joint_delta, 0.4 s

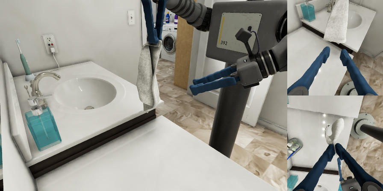R joints 112 0 -84 54 -127 137 71, 574 41 1210, 0 0 -100, -91 -42 0, 3. L joints 59 74 -58 131 -104 43 -14, 495 157 1075, 48 -72 -50, -83 -56 0, 30. Camera 873 480 1301, -44 -76 -47, -86 51 -3

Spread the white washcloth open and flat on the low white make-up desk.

R500500500500500500500497
